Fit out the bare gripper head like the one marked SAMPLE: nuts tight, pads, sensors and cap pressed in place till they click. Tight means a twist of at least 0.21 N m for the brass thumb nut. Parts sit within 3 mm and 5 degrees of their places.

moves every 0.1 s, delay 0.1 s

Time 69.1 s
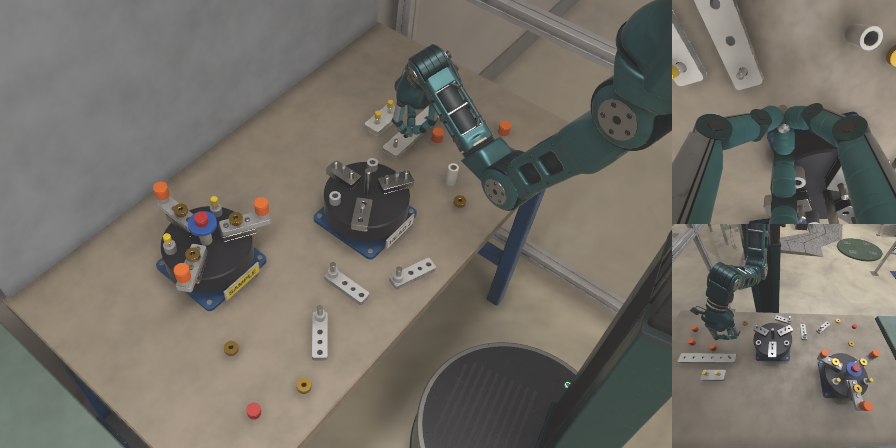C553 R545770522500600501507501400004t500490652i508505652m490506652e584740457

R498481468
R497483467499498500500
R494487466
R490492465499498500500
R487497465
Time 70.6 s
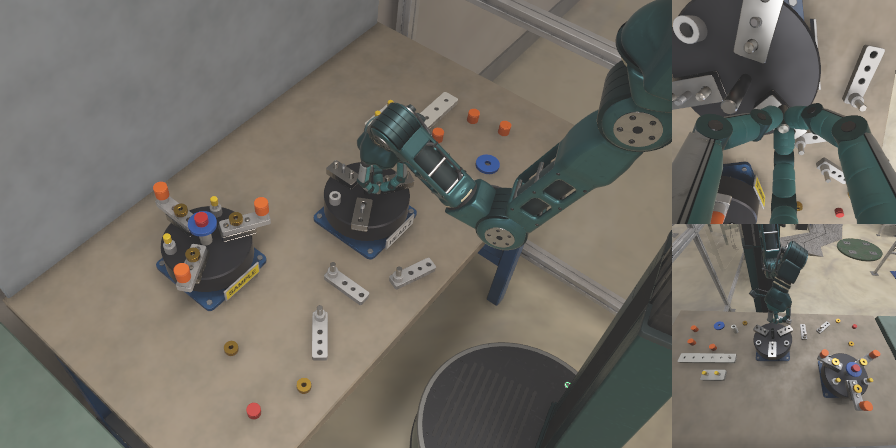C553 R523763475500600501517501401004t500490652i508505651m490506652e578742438

R488502499m518488487
R493501500m518488487
R497501500m518488487
Rm518488487
R500500500m518488487
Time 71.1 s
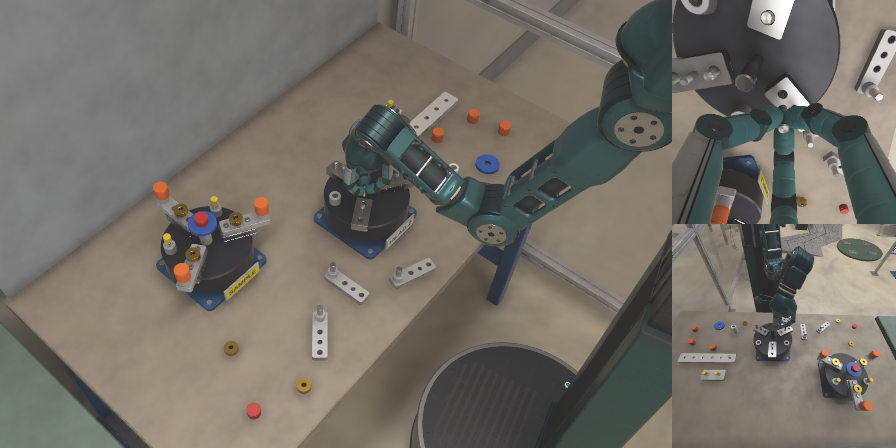C553 R518764474500600500518500402004t500490652i508505651m490506652e574741439

Rm518488487
R500500500m518488487
R500502500500499500500m518488487
R500504500m518487487
R500505501m518487487
R500506501m518487487
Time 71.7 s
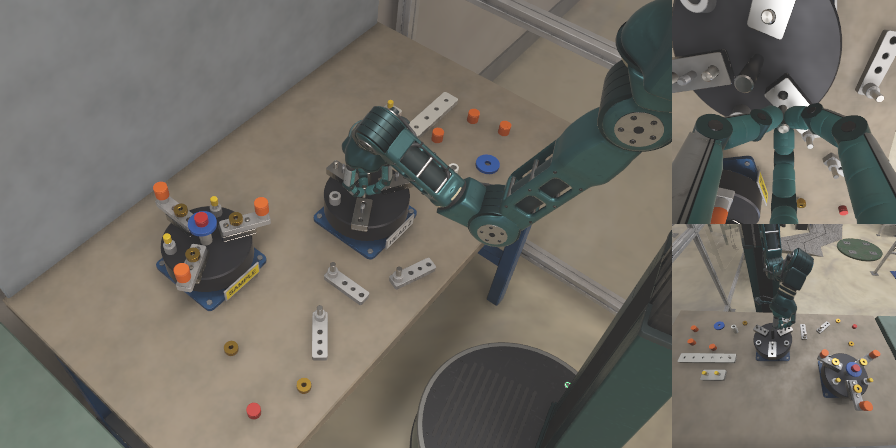C553 R517765474500600500519500402004t500490652i508505651m490506652e575741439

R501506501500499500500m518487487
R501506500m518487487
R500506500m517487487
R500506500m517487487
R500506500i483489489m517487488
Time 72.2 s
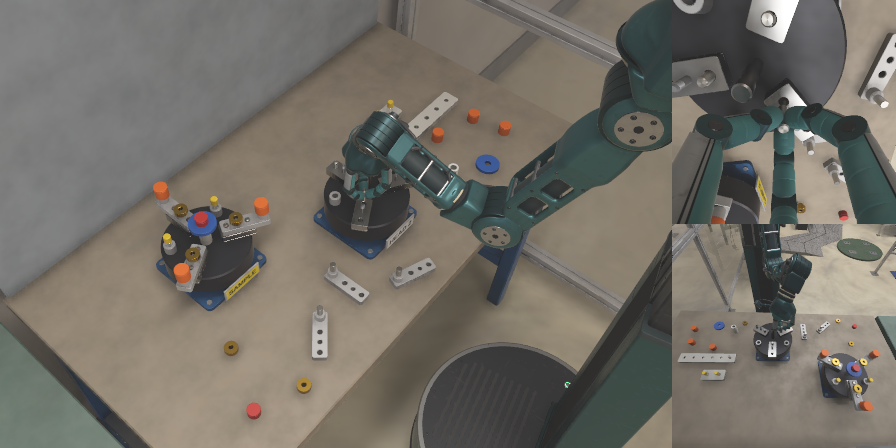C553 R518769475500600500520500402004t500490652i508505651m490506652e576742438

R500506500i483489489m517487488
R500505500i483489489m517487488
R500503500i483489488m517487487
R500502500i483489488m517487487
Ri483489488m517487487
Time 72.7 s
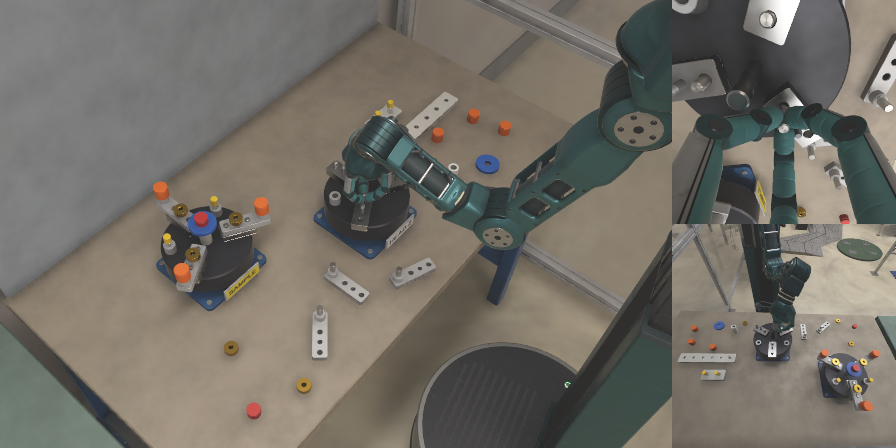C553 R518771475500600500520500402004t500490652i508505652m490506652e577742438

R500502499i483489488m517487488
R500502499i483489488m517487488
R500502499i483489488m517487488
R500502500i483489488m517487488
R500503500i484489489m517487488
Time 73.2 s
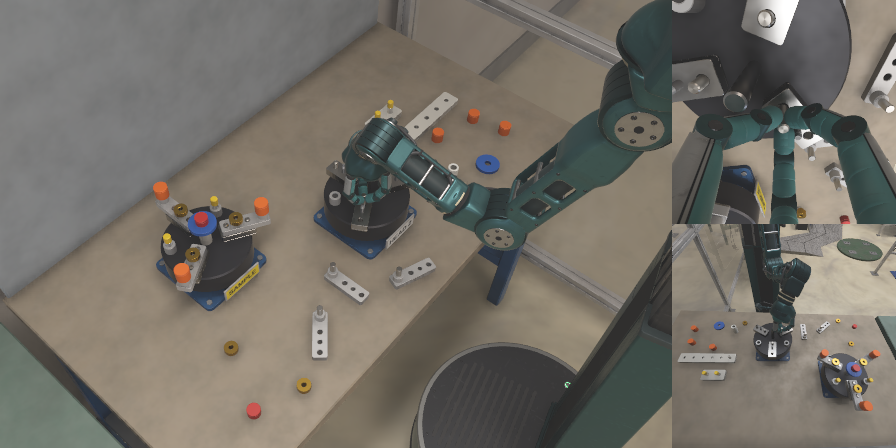C553 R518772475500600500520500402004t500490652i508505652m490505652e578743438

R500503500i484489489m517487488
R499502500i484489489m517487488
R500502500i484489489m517487488
Ri484489489m517487488
Ri484489489m517486488
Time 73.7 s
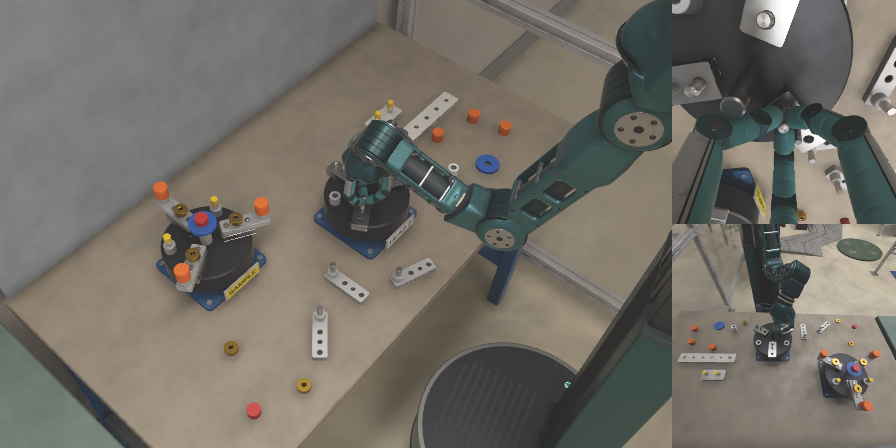C553 R518773475500600500520500402004t500490652i508505652m490506652e578743438

Ri484489489m517486488
Ri484489489m517486488
Ri484489489m517486488
Rt500509495i491494494m510492494
Rt500501500i499499500m501499500
Rt500499500i501500500m499500500
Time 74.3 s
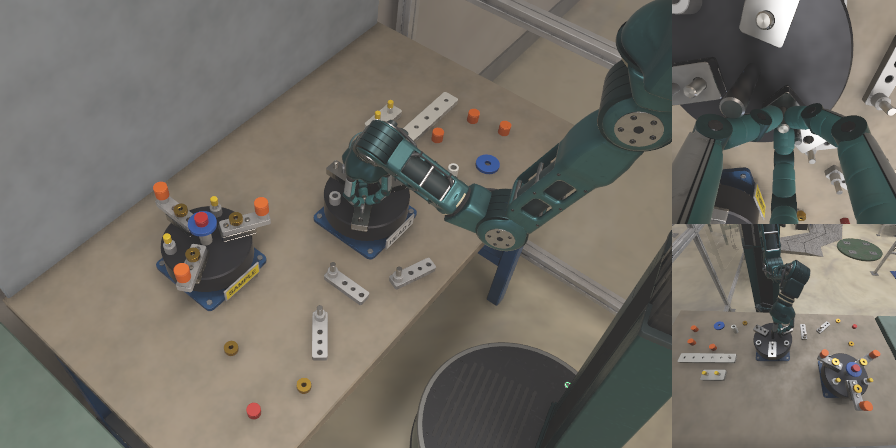C553 R518773475500600500520500402004t500490652i508505652m490506652e578743438

Rt500499500i501501500m499501500
Rt500498499i501501499m499501499
Rt500498499i502501499m498501499
R500500500t500495500i505503500m496502500
Rm497502500
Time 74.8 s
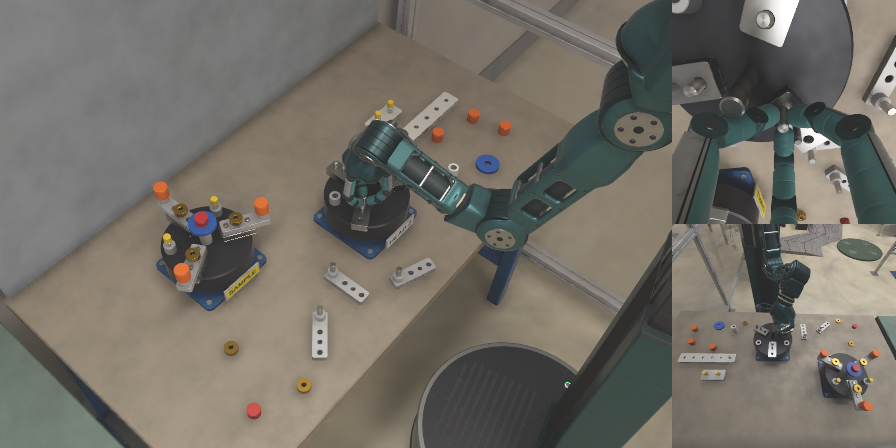C553 R518773475500600500520500402010t500486652i510506652m488507652e578743438

hold
hold
hold
hold
R500497500
R500494500
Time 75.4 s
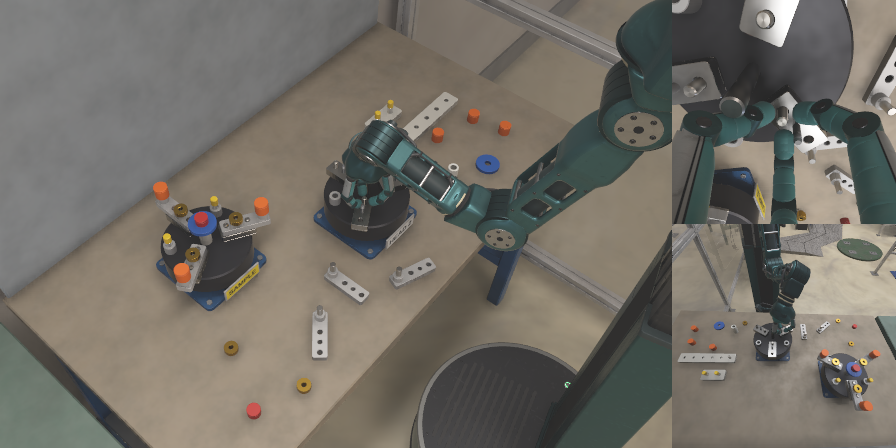C553 R518773475500600500520500402018t500482652i515509652m485509652e578743438

R500489500
R500486500
R500480500
R501475502
R504475509
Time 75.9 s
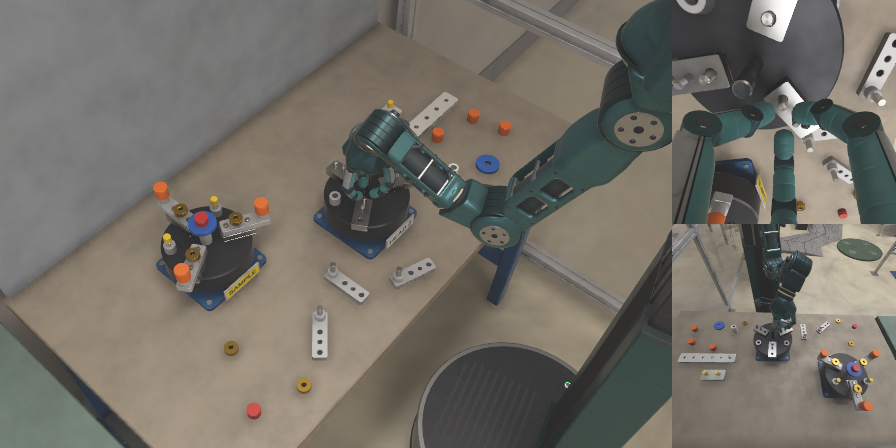C553 R518765475499600500520500402018t500482652i515509652m485509652e576742438

R508480517
R512488526
R515495532500501500500
R517499535
R517501535500501500500
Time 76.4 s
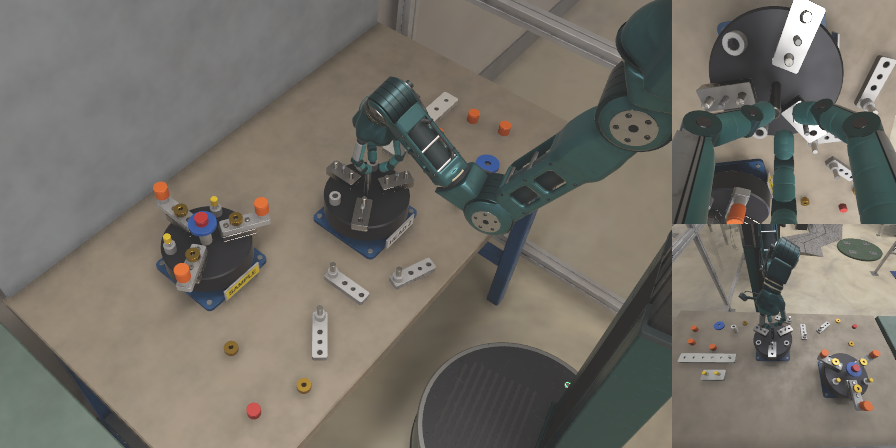C553 R523758487499600500519500402018t500482652i515509652m485509652e574740444

R515504535500501499500
R512507535501502500500
R511511534
R511513533500501500500
R510514533500501500500
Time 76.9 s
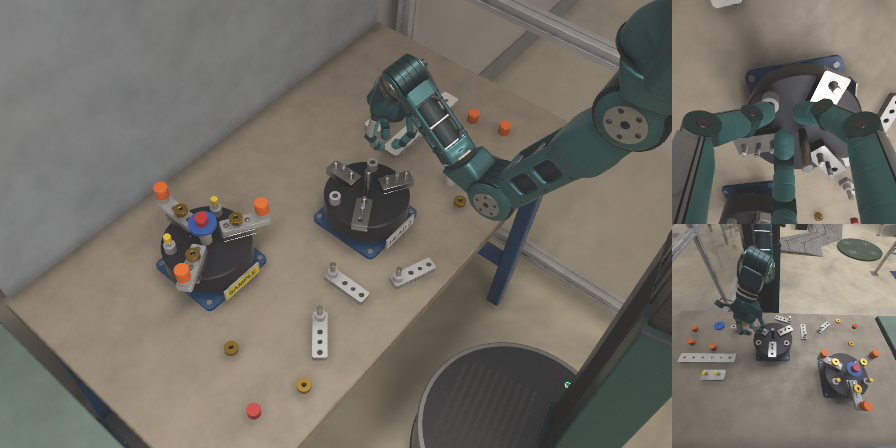C553 R530762505500600500517500401018t500482652i515509652m485509652e577739452

R508514533
R507515533501501500500
R508516533501502500500
R509518532
R508519531501501500500
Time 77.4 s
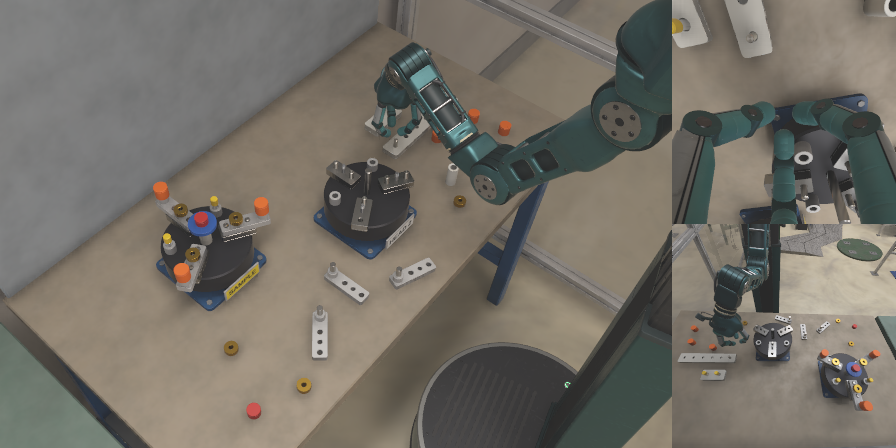C553 R535770522500600499515499401018t500482652i515509652m485509652e578737459

R507522528501501500500
R506525525
R505525520501501500500
R503523515
R502520509
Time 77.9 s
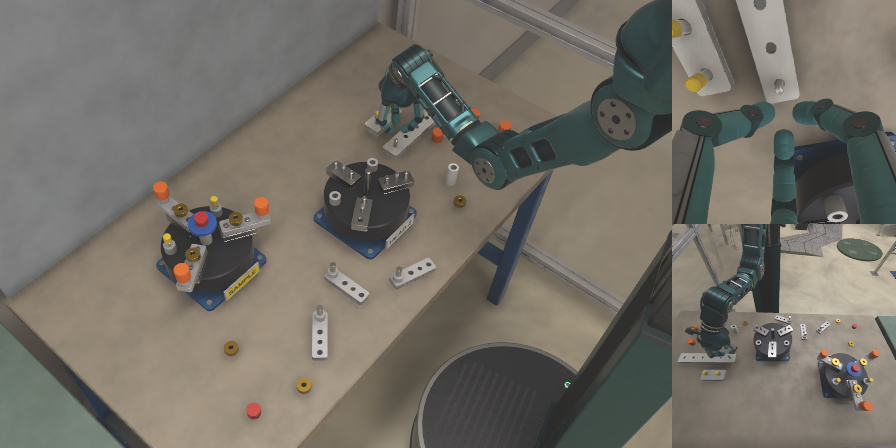C553 R538782536501600500513500401019t500482652i515509652m485509652e579734466

R501517503500501501500
R500512500
R500508500
R500504500
hold
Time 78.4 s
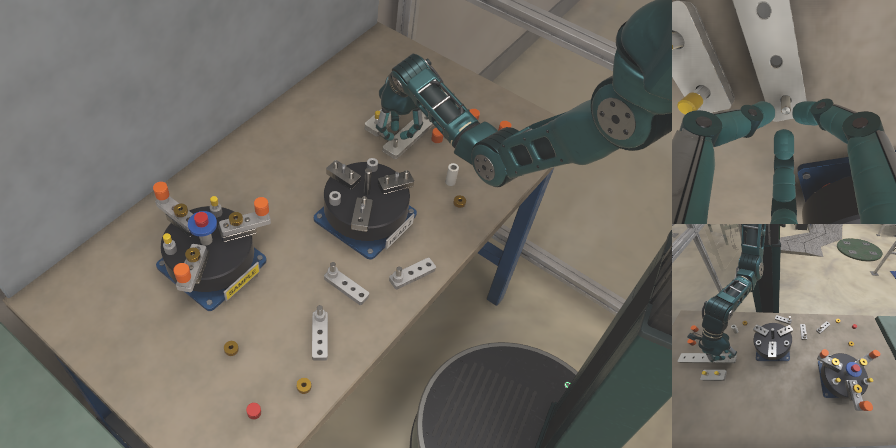C553 R538789537500600500512500401019t500482652i515509652m485509652e579734467

hold
R501503499
R501507498
R501511498
R500512499
R500511500
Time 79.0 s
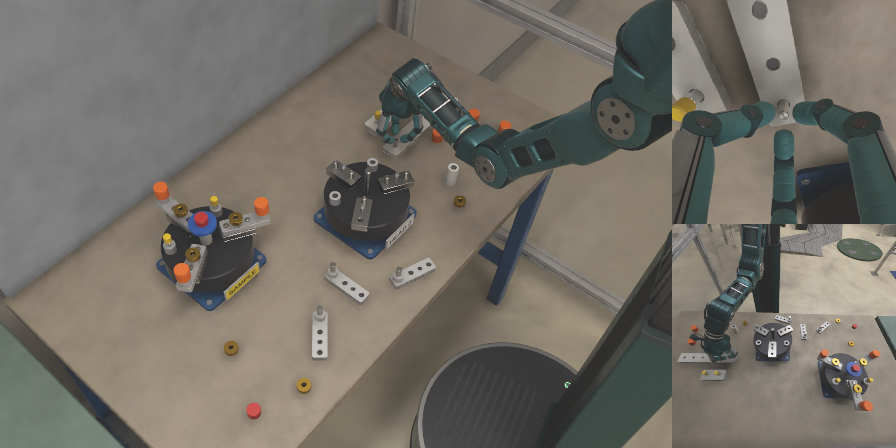C553 R539792537500600500512500401019t500482652i515509652m485509652e580734466

R500509501
R500505501
R500502500
hold
hold
Rt500505500i496498500m503498500
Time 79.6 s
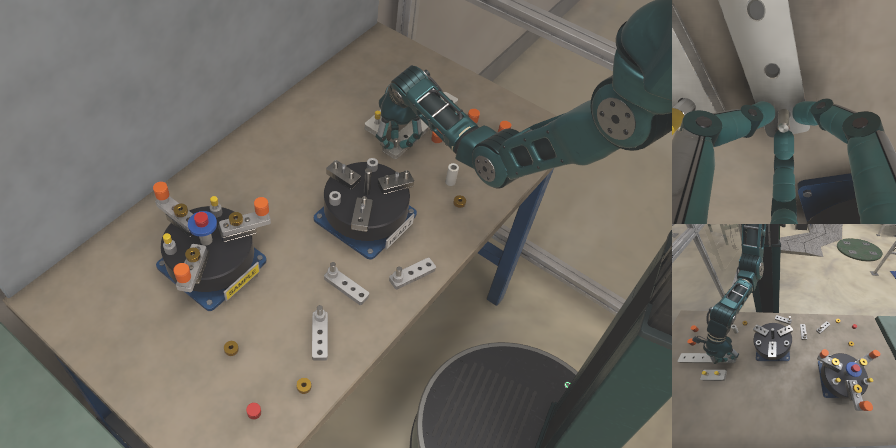C553 R538796537500600500512500401019t500482652i515509652m485509652e579734466

hold
Rt500505500m504498500
Rt500505500i496498500m504498500
Rt500505500i496498500m504498500
Rt500503500i496498500m504498500
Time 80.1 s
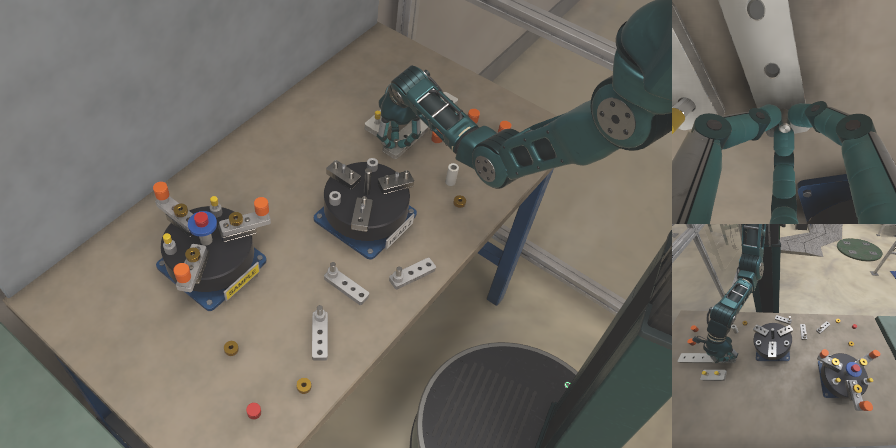C553 R538796537500600500512500401008t500489653i511506653m489506652e579734466

Rt500503498i495497497m505497497
Rt500509494i488493492m512493492
Rt500515491i481489487m519489487
Rt500515491i481489487m519489487
hold
R500498500
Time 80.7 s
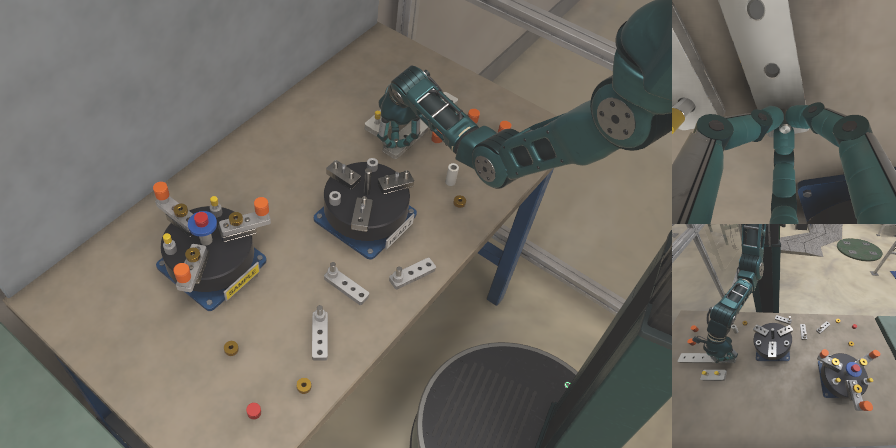C553 R538796537500600500512500401004t500490652i509505652m490505652e579734466

R500495500
R500491500
R500488500
R500483500
R500477498500499500500
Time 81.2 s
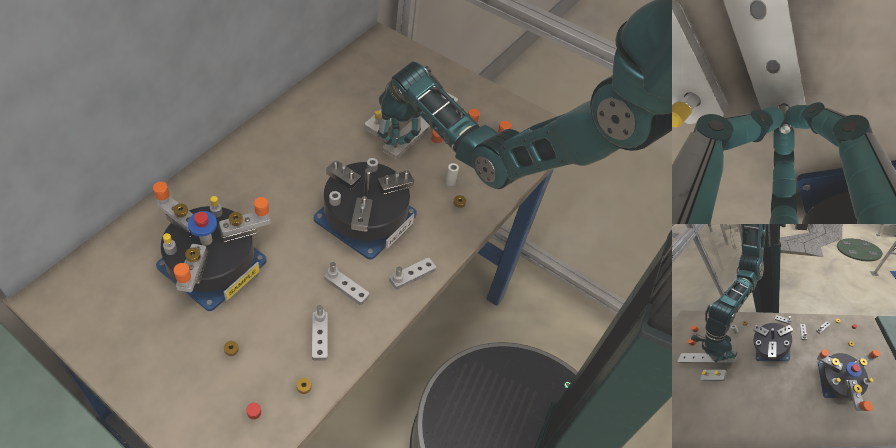C553 R538793537500600500512500401004t500491651i509505652m491505652e580734466

R501474491500498500500
R502473481500497499500
R504474474500496499500
R504476470500496500500
R505477469499496500500
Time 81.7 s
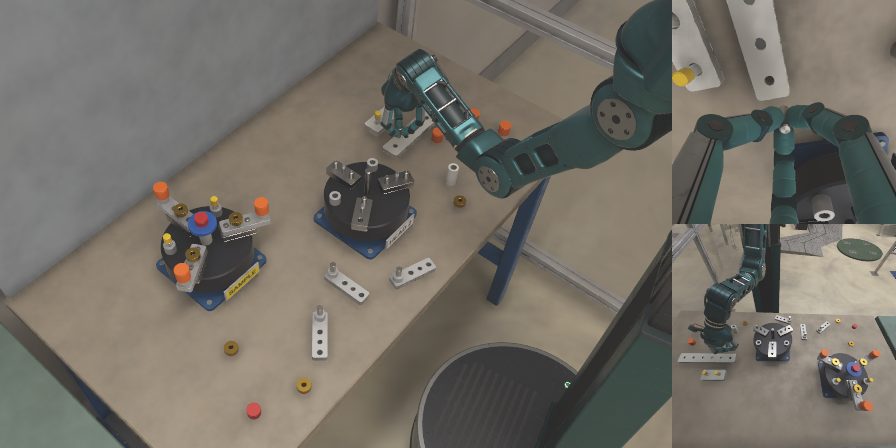C553 R539779530500600501516501401004t500491651i509505652m491505652e581737461

R504477469499495500500
R504477470499495500500
R504477470499495499500
R503478469499495499500
R503479468499495499500
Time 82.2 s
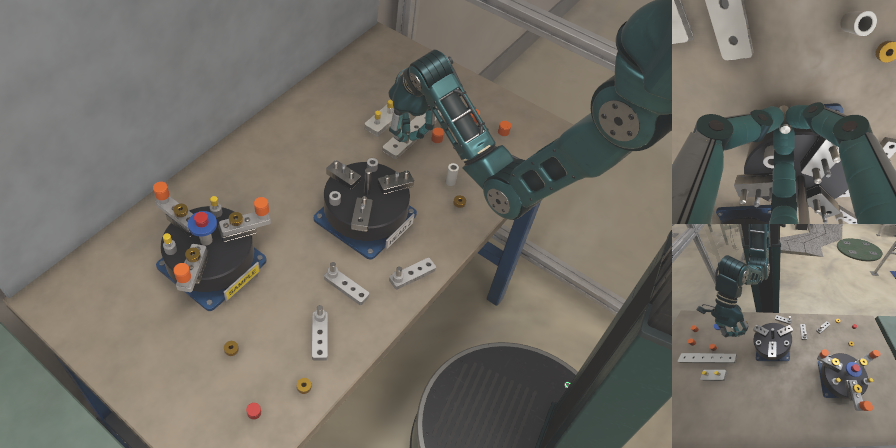C553 R542767514500600501524501403004t500491651i509505652m491505652e585741453

R500483466499494500500
R495488465499492500500
R491494464499491500500
R487498463499491499500
R486501463499490499500
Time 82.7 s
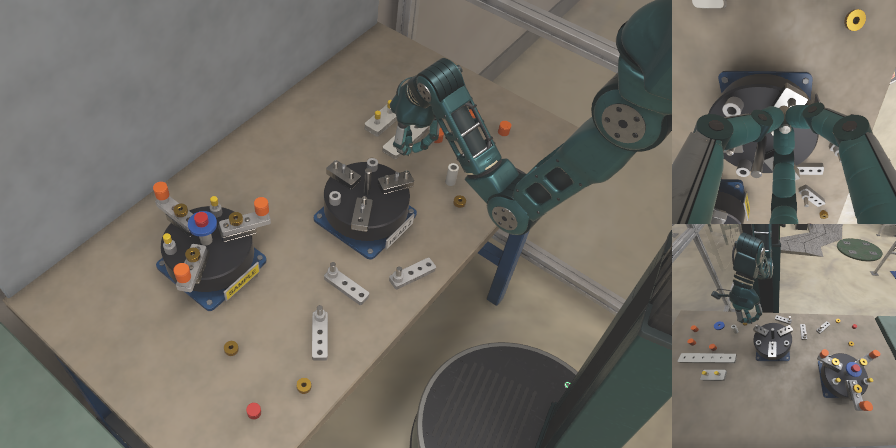C553 R541759496500600500536500407004t500491651i509505652m490505652e586744446

R486502463500490500500
R486503464500490500500
R484503465499490500500
R480504469499489500500
R474505475499488501500
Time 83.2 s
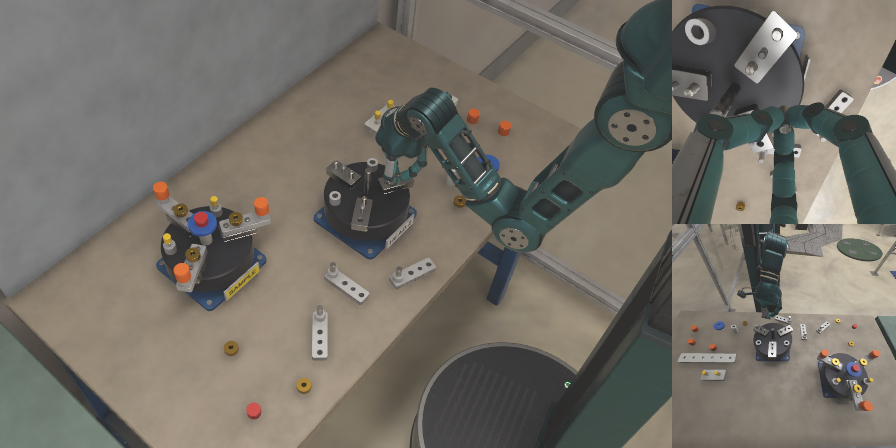C553 R533760477501600500553500415004t500491651i509505652m490505652e587745438

R471505480499489501500
R473505484499491500500
R478504487500493500500
R483503491500494501500
R488503493500496501500
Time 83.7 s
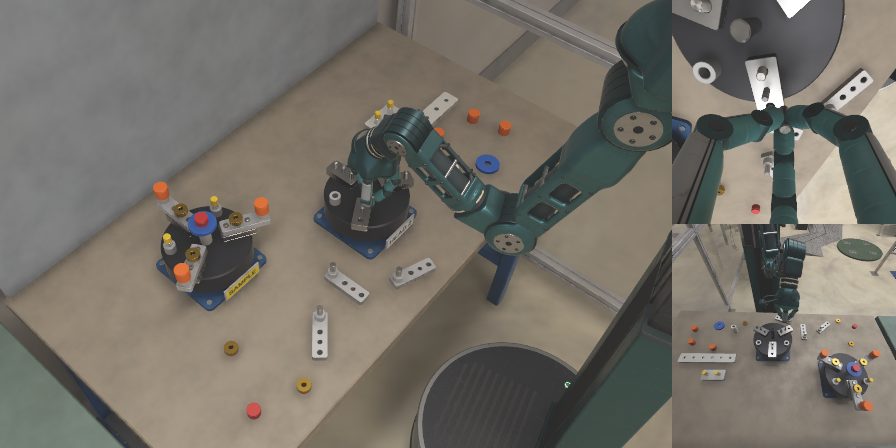C553 R520763466501600500567499426004t500491651i509505652m491505652e582744436

R492502495500497500500t500513493i481489487
R495501497500498500500
hold
hold
R500499500
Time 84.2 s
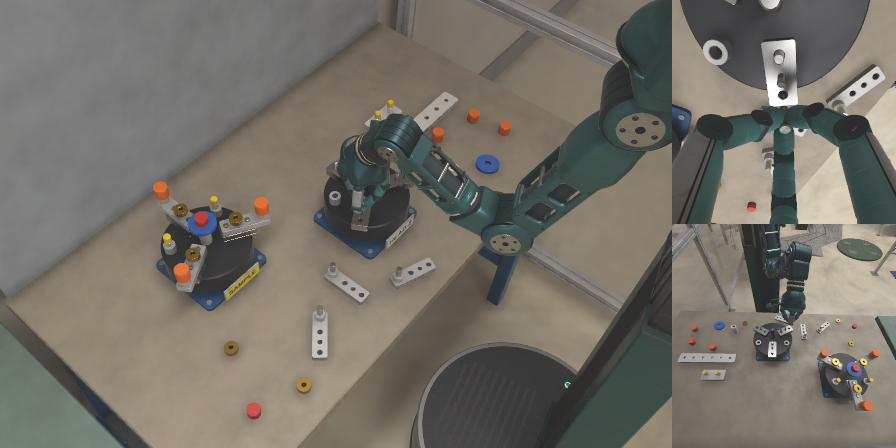C553 R516764464500600500571500429004t500491651i509505652m491505652e580744436

hold
R500501500
R500504500499500500500
R500506500
R500506500
R500505500
R500505500
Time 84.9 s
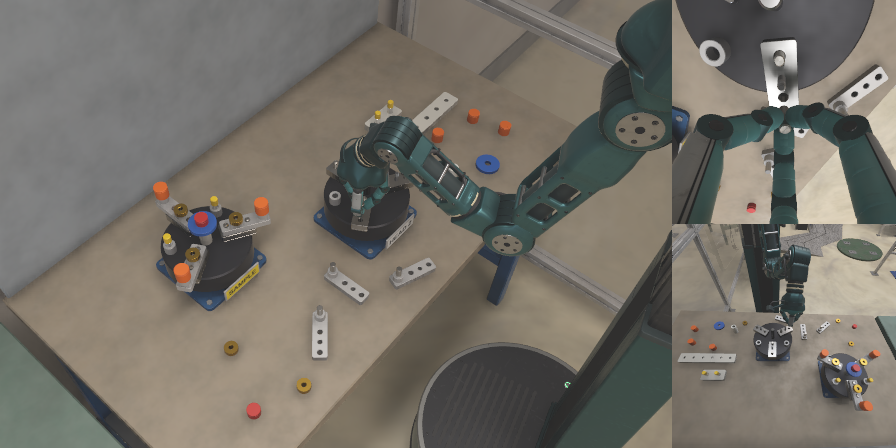C553 R516766464500600499571499429004t500491651i509505652m491505652e581744436

R500506500499500500500
R500506500
R500506500
R500506500
R499506500
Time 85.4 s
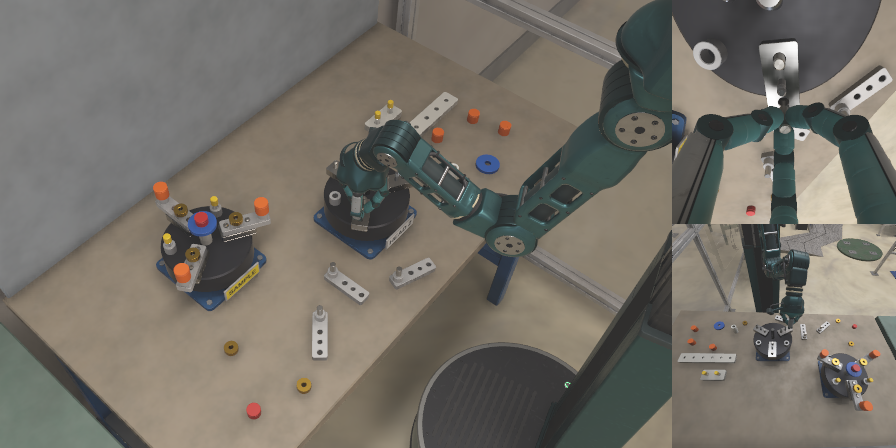C553 R516769464501600498571498429004t500491651i509505652m491505652e582744435

R499505500
R500504500
R501503500
R501502500
R500502500
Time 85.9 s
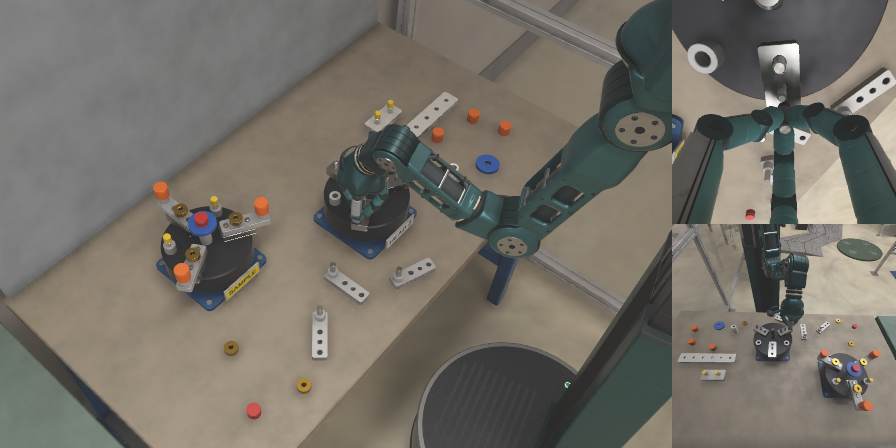C553 R516771464501600498571498429004t500491651i509505652m491505652e583745435

R500502500
R500503500
R500503500
R500503499
R500502499
